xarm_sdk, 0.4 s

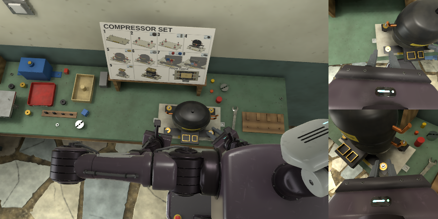R 322 75 59, 55 50 -67, 68 -73 1, 21. L 292 305 130, 56 -10 -82, -17 -98 0, 32. Base. Camera -15 275 1339, 32 2 -95, 5 -100 0
right.set_servo_cartesian([322.0, 75.3, 59.5, 179.0, -48.1, 43.8])
right.set_gripper_position(165)
left.set_servo_cartesian([291.6, 305.4, 129.5, 179.7, -34.9, -9.8])
left.set_gripper_position(250)
base.move(0.0, 0.0, 0.0)

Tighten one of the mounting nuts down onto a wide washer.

right.set_servo_cartesian([322.7, 75.3, 59.7, 179.3, -47.7, 60.9])
left.set_servo_cartesian([291.5, 305.3, 129.6, 179.7, -34.9, -9.8])
base.move(-0.1, 0.1, 0.0)
